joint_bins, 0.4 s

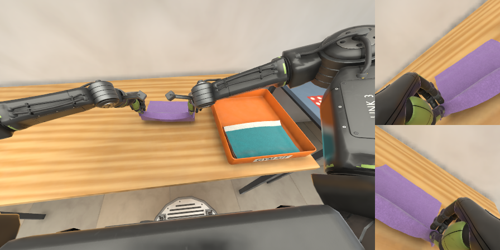R joints 110 25 -120 112 54 -64 107, 508 -60 99, 6 7 -100, 99 -9 6, 0, tips 17 41 123, 21 57 126, 4 56 125, -12 51 122, -28 53 109. L joints 92 51 -99 111 53 -58 67, 531 172 100, 5 -8 -100, -99 11 -6, 1, tips 16 -43 122, 21 -59 125, 4 -58 125, -12 -53 121, -27 -55 109. Torso joints 364. Base. Head -5 52. Camera 98 -6 525, 61 -6 -79, -9 -100 0

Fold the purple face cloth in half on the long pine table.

131 127 129 106 147 141 105 0 128 129 128 128 127 127 128 128 128 128 127 128 129 127 128 132 115 131 102 147 130 110 0 128 128 128 128 128 128 128 128 128 128 128 128 128 128 128 129 128 128 128 128 128
